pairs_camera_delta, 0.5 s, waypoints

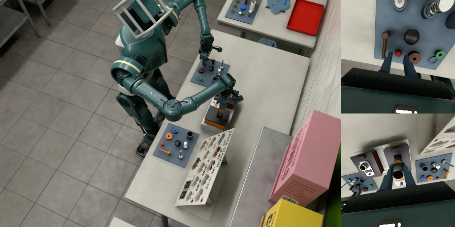R 278 -48 1694, 2 51 86, -40 79 -46, 28. L 228 -344 2098, 2 51 86, -40 79 -46, 30. Base. Camera 1679, -2 -51 -86

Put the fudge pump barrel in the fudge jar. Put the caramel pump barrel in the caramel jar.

R: position x=+0 y=+3 z=+8 rotation rx=-0.1 ry=-0.4 rz=-0.2 grip=-28 | L: position x=+1 y=+7 z=+8 rotation rx=-0.1 ry=+0.0 rz=+0.0
